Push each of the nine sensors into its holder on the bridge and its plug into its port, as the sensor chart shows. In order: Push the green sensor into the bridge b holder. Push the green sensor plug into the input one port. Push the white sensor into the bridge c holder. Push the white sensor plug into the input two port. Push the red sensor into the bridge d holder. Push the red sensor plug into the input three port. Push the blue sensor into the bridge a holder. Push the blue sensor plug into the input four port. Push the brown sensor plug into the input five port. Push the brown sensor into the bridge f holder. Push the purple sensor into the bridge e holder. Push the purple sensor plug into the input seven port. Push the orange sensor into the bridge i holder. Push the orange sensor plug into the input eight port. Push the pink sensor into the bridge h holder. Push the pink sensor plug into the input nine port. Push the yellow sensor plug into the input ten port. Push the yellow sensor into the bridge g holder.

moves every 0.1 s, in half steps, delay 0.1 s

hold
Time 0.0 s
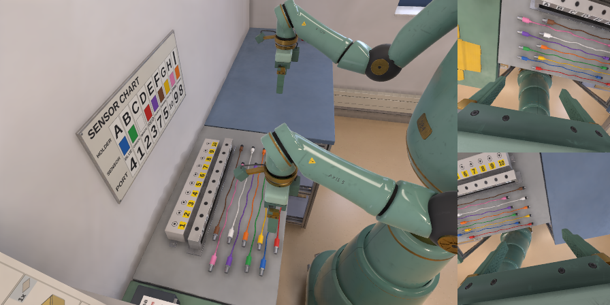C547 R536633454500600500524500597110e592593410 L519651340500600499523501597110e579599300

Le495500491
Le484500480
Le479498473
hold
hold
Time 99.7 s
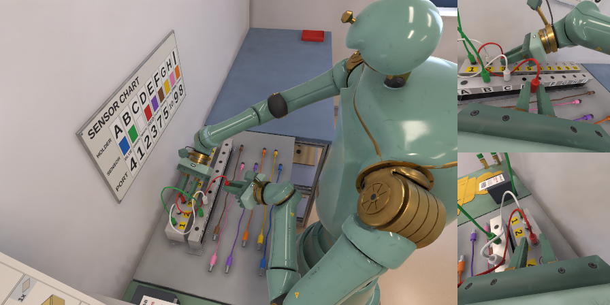C547 R449693378461559429412500548024e535653452 L487684384424542550555500584014e522667285

R508480513504498498500
R510480515506498497500
R510480517511498495500
R514484520515498494500
R517484522519496492500
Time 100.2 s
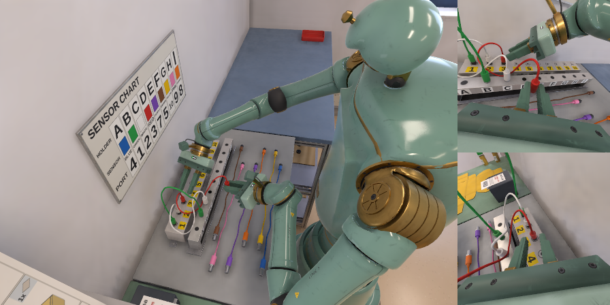C547 R452688382463564433412499547024e534649458 L487684384424542550555500584014e522667285

R527484523523496491500
R535484524528496489500
R547486528528496489500 L498500500
R559486531530494488500 L496500502500498500500
R571486533530494486500 L494498501
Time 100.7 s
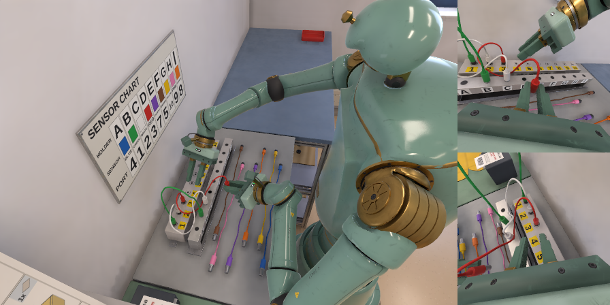C547 R461684390471580448410496544024e533640465 L487684384424542550555500584014e522667285

R577484533532496486500 L494498501500498500500
R582484534532496486500 L494498501500498500500
R586484535532494486497 L492500503500498500500
R586488535532494486500 L492500503500498500500
R584492534534494484500 L490500503500498500500
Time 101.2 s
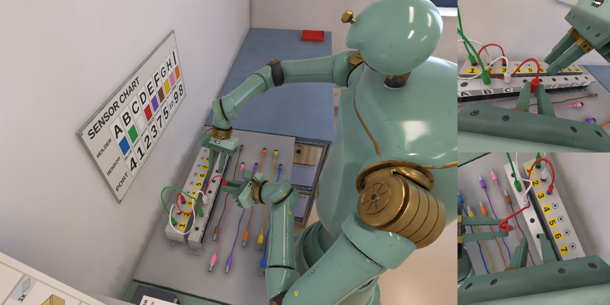C547 R479681398481593470408495540022e534631473 L485684384423542548553500585014e522667286

R581496532534494484500 L488502503500498500500
R577498530534494484500 L488502503500496500500
R573502529532494486500 L488500503
R569506529532494486500 L486500502500498500500
R567514528532496484500 L486500502500498500500
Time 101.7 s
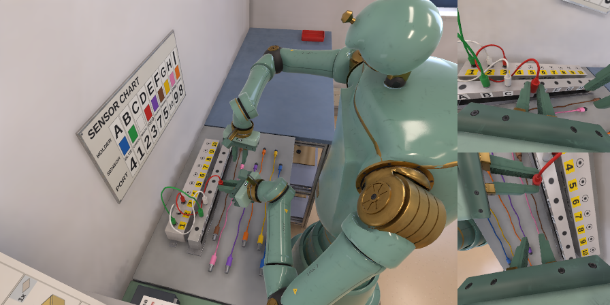C547 R502680408494600501406494533021e532619475 L481684385422542546551500586014e521667288

R563518526532496486500 L488500503500496500500
R561520526532496486500 L487502505
R560520523532494486500 L487502505500498500500
R558524523530496488500 L486502502500498500500
R556526523528496487500 L486502502500496500500e491496507
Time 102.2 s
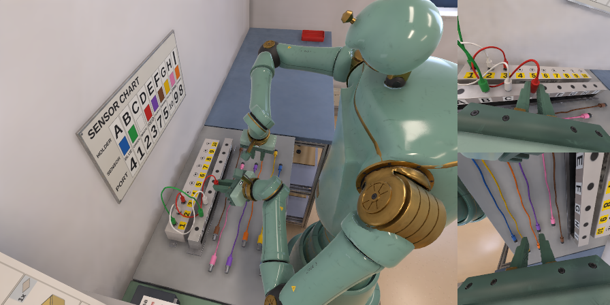C547 R518685416505596529404496528021e526613468 L477685386421542544549500587014e520667290

R554530523526496487500 L488502503
R550530522526496489500 L487502505
R546528520523496491500 L488502503
R542528517519498492500 L488502503
R538528517515498494500 L490502503
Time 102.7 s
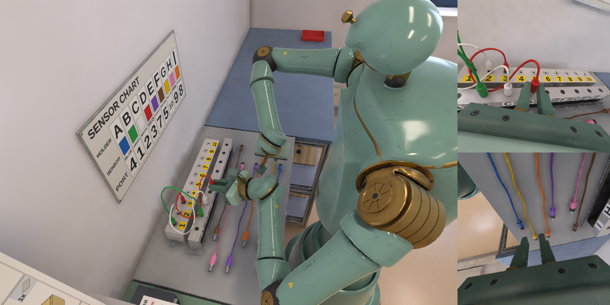C547 R531693422512586550403499524021e522615459 L473686387420542543547500588014e518666291

R534526516511498495500 L492504503
R533524514508500497500e502526496 L492504501
R527522511504500497500 L492502501
R515512506502500498500
R506504503
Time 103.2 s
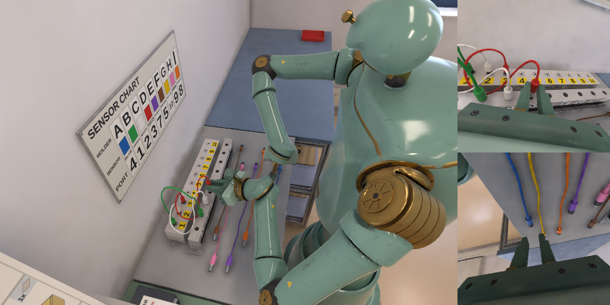C547 R539700426514581557403500524021e522621458 L471687387420542543547500588014e517666291

L500498500
hold
hold
L502502500500498502500
L504506498502498502500
L504508498502500502500
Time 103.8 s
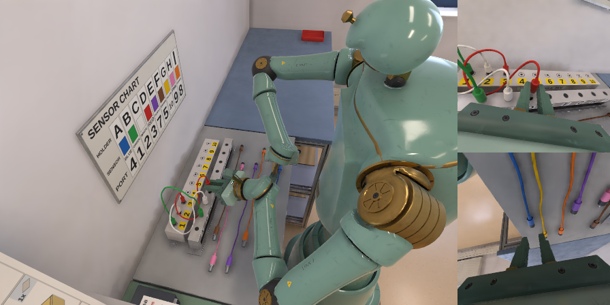C547 R539700426514581557403500524021e522621457 L471687387420542542547500588014e518666292

L502508500
L502510500
L502508500
L502508498
L500510500
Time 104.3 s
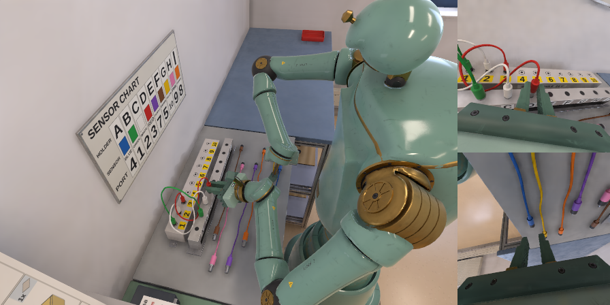C547 R539700426514581557403500524021e522621457 L471689387419540543547500588014e519667291

L500514502
L500512502
L500512502
L500512502
L500514502
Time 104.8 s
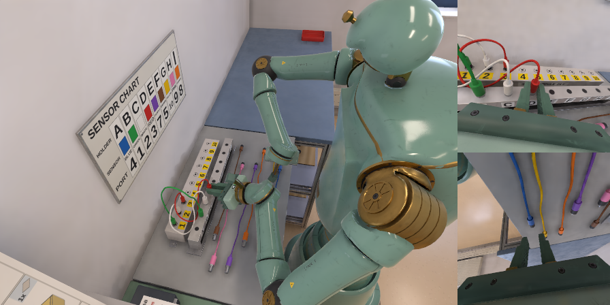C547 R539700426514581557403500524021e522621457 L471692387419540543547500588014e520667291

L500516504
L500518504
L500516504e494498503
L498518504
L498500502500500500500
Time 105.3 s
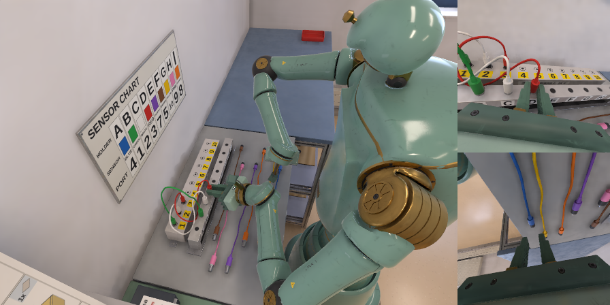C547 R539700426514581557403500524021e522621457 L471693387418539543546500589014e519668292

L500500502498500498500
hold
hold
hold
hold
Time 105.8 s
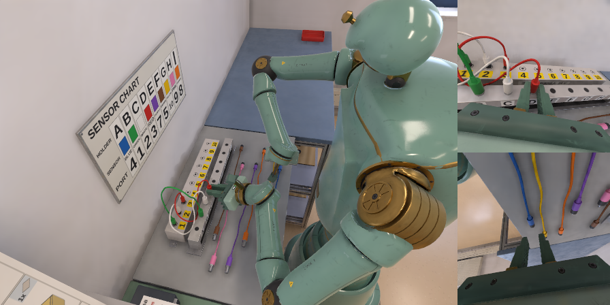C547 R539700426514581557403500524021e522621458 L471693387419540542546500589014e519668292

L500498504500502498500
L500496504
hold
hold
hold
L502498500500500500500
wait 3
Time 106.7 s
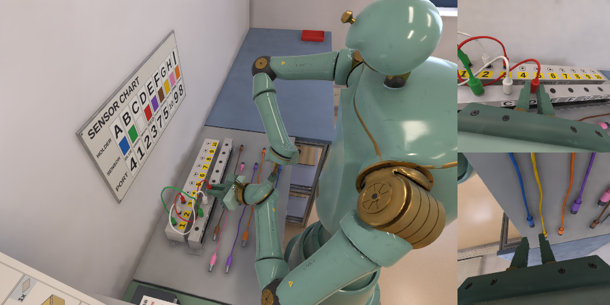C547 R539700426514581557403500524021e522621458 L471693387419541542546501589014e519667292

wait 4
L502498500500500500514
L502498500500500500512
hold
L500500498
hold
L502494498
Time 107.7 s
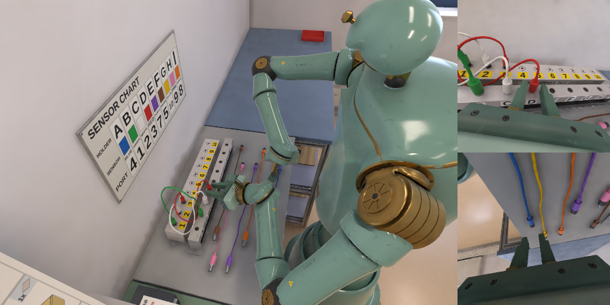C547 R539700426514581557403500524021e522621458 L471693387419541542546501589026e519667292

L506488499502500500500
L508488497
L511488495500502500500
L511488495498502500500
L513488495496502498500
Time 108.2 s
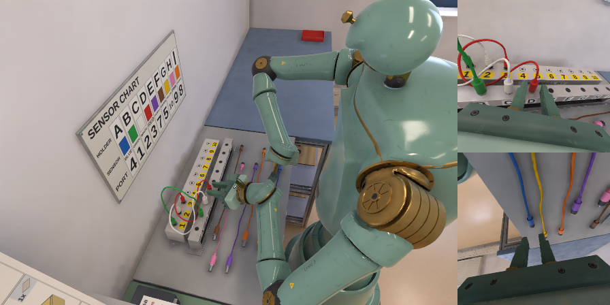C547 R539700426514581557403500524021e522621458 L473690386420541543547500588026e519667290

L515490494492504497500
L515488492490506497500
L515490490489508495500
L515492490485510492500
L517494490481514492500
